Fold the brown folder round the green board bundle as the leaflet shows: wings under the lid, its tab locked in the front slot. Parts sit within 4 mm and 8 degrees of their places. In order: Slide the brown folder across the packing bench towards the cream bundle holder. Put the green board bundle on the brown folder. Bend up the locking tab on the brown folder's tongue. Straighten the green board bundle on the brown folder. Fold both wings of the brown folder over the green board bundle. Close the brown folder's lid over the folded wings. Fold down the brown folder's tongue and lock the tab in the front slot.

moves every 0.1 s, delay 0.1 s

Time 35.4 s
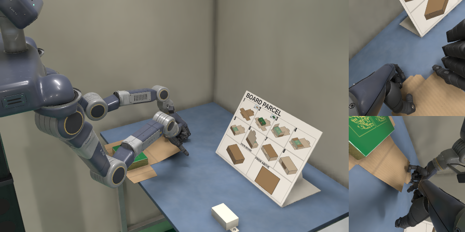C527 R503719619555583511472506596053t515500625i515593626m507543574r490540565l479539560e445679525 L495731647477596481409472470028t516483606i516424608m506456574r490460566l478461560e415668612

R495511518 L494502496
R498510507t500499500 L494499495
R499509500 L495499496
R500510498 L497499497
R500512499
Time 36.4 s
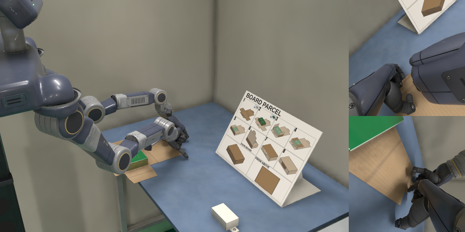C527 R503729627556582513469506595056t515498624i514596625m507543574r490541566l479539560e447675530 L492732646477596482409473470029t516483606i516422608m506456574r490460566l478461560e412671611

L496499498i500503499
L496499498
R500505498i503500500 L496499497i501505499
L496500497
L495501497i501506499
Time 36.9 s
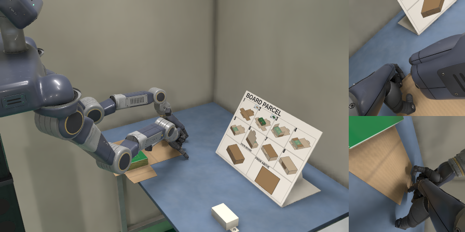C527 R503729627556582514469505595057t515498624i513596626m507543574r490541566l479539560e447675530 L492731645478596482409473470029t516483606i516421607m506456574r490460566l478461560e411672610

Ri504500500 L495503496
L495504497i500505500
L495504497
L496503497i500502500
L498502498
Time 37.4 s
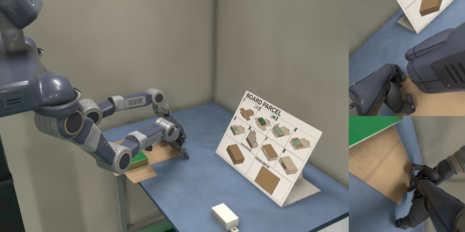C527 R503729627556582514469505595057t515498624i514596625m507543574r490541566l479539560e447675530 L489732644478596482409473470026t516483606i517427607m506456574r490460566l478461560e409674609

Ri504499500 Li500499501
R499503497 L500497500i499498501
R498501497i504499501 L502492501i499497501
R498496496 L504486502i499497501
R497490494t500501500i503497501 L503480502
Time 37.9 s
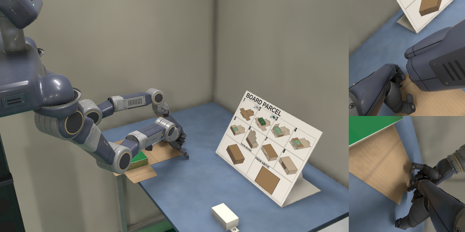C527 R503729627556582513470506595057t515498624i516597625m507543574r490541566l479539560e447676529 L490730645477596481409472470027t516483606i516425608m506456574r490460566l478461560e410673610

R496478485501504503500i501496501 L498470504i500499500
R495467474503509506500t500503500i498496500 L492463508501500499500
R492469465504512507500t500505500i497495500 L481467512503500497500
R490475461504512508500t500503500i498499499e481518476 L471475516505500494500
R486484463505512509500t500505500i499497500 L464484516506501492500
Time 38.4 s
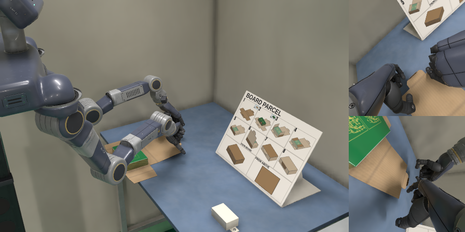C527 R499716615550586510482499598050t515502624i516590626m507543574r490541566l479539560e439684519 L485714650481597485408477469028t516483606i516424608m506456574r490460566l478461560e405676611

R484491469506513509500t500511500i500490500m500500497r500500497l500500498 L461491515507502491500t500501501i500499500
R484496476508513508500t500501498i500498497m499500500r500499500l501500500 L458497511508502491500
R484498482509513508500t500500499i500501500m500500501r500500501 L457500506508502490500t500502501i500498500
R484500485509512507500t500505500i500496500m500501500r500501500l500500499 L456501502508502490500
R483500487509512507500t500500497i500499494m500500501r500500501l500500501 L456502498508503490500t499503502i499497503
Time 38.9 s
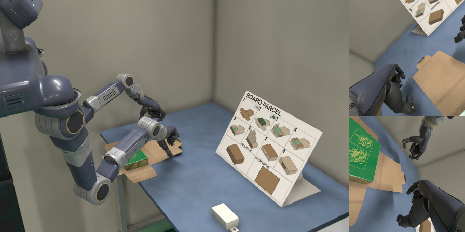C527 R490713602539591513507483598043t515507623i515587625m506543574r490540566l479539559e429690505 L464711658500600499404500471030t516484608i516422608m506456574r490460566l478461560e386688600

R482501486509513506500t500501497i500500498l500500501 L456503494508503490500
R480502484509513506500t500505500i500496500m500500499r500500499l500500499 L457504491507503489500t499503503i499498503
R477504481510512505500t500498498i500500496m500501500r499500500l501500500 L458507487507504488500i500499502
R473507478511512504500t500500497i500501499m500500501r499500500l501500500 L459510484506504488500t500502503i500498503
R469512475511512504500t500506498i500496500m500500499r500500499l500500499 L461514482505503488500i500499502
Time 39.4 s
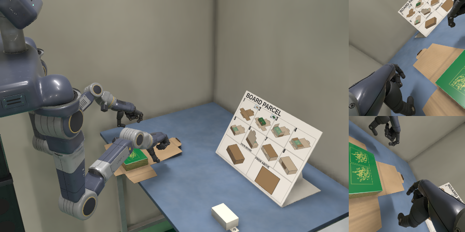C527 R478714594534591522532467589037t516510621i516582620m506544574r490540565l479539559e421692487 L441714655522597512405524478036t515488611i515419612m506456574r490460566l478461560e369692579

R467517474511512503500t499500494i499500495m500500501r501500500l500500501 L463517481504503488500t500501502i500499502
R466520474510512502500t500499499i500500498m500499500l500500501 L465519479504504488500
R466520475510511502500t500495498i500504496m500500501r500500501 L469520479503504488500t500501501i500499501
R473515481508508501500t500501499i500500499 L476516483502503491500
R482510487506506500500t500507498i500494499m500500497r500500498l500500498 L484511488501502494500
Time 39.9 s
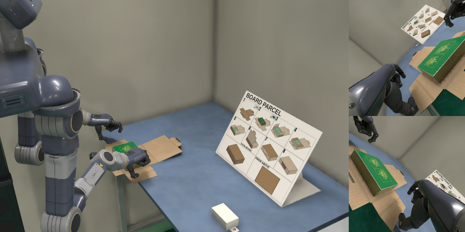C527 R460724581536588532551453572037t515510617i515583617m506543574r490540566l479539560e417689467 L422723645545588516413547486038t515490614i515417615m506456574r490460566l478461560e364690561

R491505494t500500498i500501499m500501500r500500501l500500499 L493506493
R497502498m500500501r500500501 L498502497500501499500
Rl500500501
hold
hold
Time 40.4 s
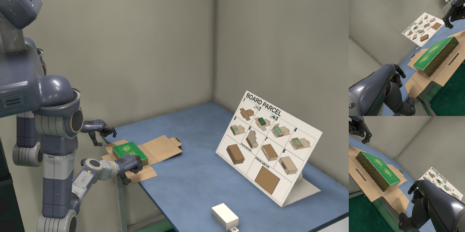C527 R456726579538586534553450568038t515511615i515583615m506544574r490540566l478539560e416688465 L419725643549586516415551488039t515490614i515417615m506456574r490460566l478461560e364690560

hold
L500500500
L500501500
hold
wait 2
R502490507 L510497499
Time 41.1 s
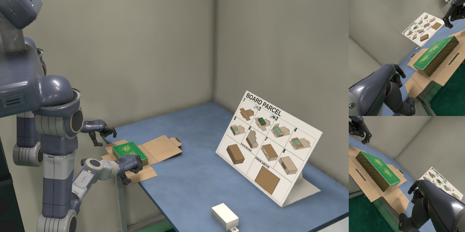C527 R456726579538586534553450568038t515511615i515583615m506544574r490540566l478539560e416688465 L419726643549586516415550488039t515490614i515417615m506456574r490460566l478461560e364690560

R504480516 L522495499500500501500
R506472524 L532497500
R506469530500500501500t500498502i500501502 L536501502
R502478536497501504500 L528506503
R498489538494502507500t500498503i500503504 L516510503
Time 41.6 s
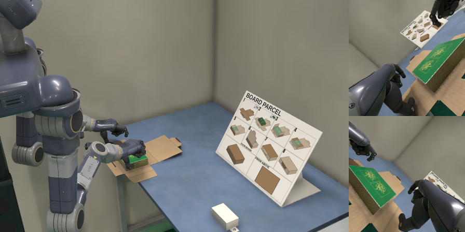C527 R459713593535588532555453569040t515509616i515585617m506544574r490540566l478539560e421692481 L435726643548587515414549488039t515490614i515417615m506456574r490460566l478461560e363690564

R495495533492503509500t500498503i500502503 L507507502
R494498526490503511500t500498503i500503504
R494499521489503512500t500498504i500502503
R496499518489503513500i500502504
R496499517488503513500t500498504i500502504 Lt500501501
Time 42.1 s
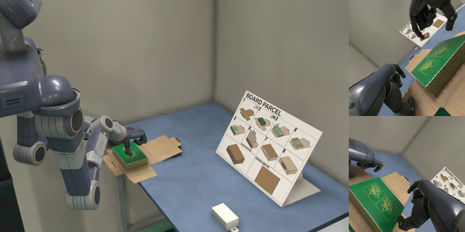C527 R457712608516598513567479572046t515506622i515589623m506544574r490540566l478539560e427690506 L437728644547587516414549488038t515489613i515417615m506456574r490460566l478461560e363691565

R496499516488503512500t501498502i500502502
R496499515489503512500t502496502i500502501
R496499515489503512500t502495501i500503500
R496500514489503512500t499496500i500503500 Lt499501501
R496502513489503512500t498497500i500503500
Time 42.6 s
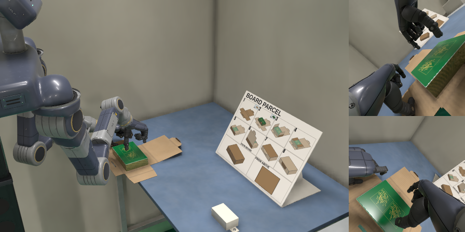C527 R454713616492599492572511569054t517500625i515594625m506544574r490540566l478539560e431682527 L437727644547587516414549488038t515489614i515417615m506456574r490460566l478461560e363691565

R495509511491503511500
R495516508493502508500
R496520503496501504500
R497519499
R497512496
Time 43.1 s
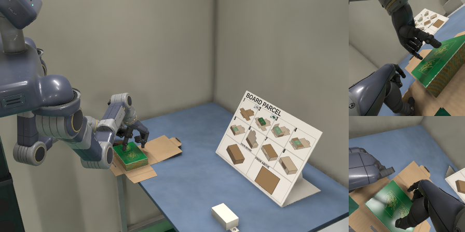C527 R451721619479596481571528564057t515498624i515596625m506544574r490540566l478539560e432676535 L437727644547587515414549488038t515489614i515417615m506456574r490460566l478461560e363691565

R496503496
R494499496 Lt500502501
R494500496
R495500496
R495499496
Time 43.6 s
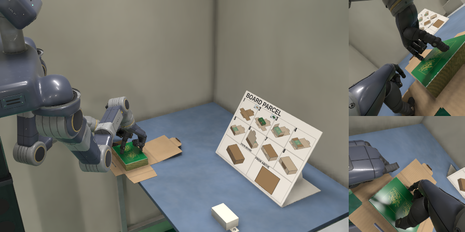C527 R449722618479596482572528564057t515498624i515598625m506544574r490540566l478539560e431678533 L437727644547587516414549488038t515489614i515417615m506456574r490460566l478461560e363691565

hold
R498500498i501496501
Ri501494501 Lt499502500
Ri501493501
hold
R497500497i501493502
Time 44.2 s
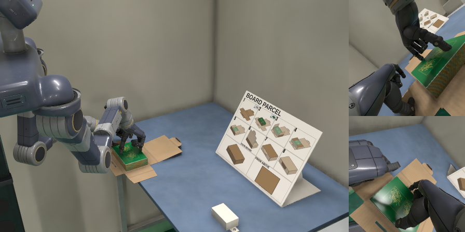C527 R448722617480596482572528564058t515498624i515599625m506544574r490540566l478539560e431678532 L437727644547587515414549488038t515490614i515417615m506456574r490460566l478461560e363691565

R496500497i501493502
R496500497i501492502
R497500497i501491501
R498500497
Ri500492501
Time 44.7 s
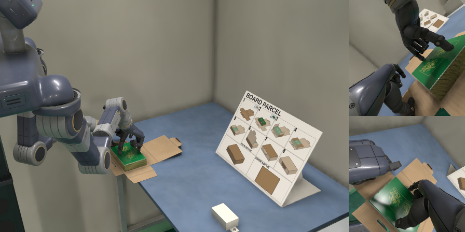C527 R447722617480596482572528564056t515498624i516595625m506544574r490540566l478539560e430679532 L437727644547587515414549488038t515490614i515417615m506456574r490460566l478461560e363691565

hold
hold
Rt500492499i500503501 Lt500503500
Rt500490499i500507500
R499499499i500508498 Lt500503501
Ri500506498
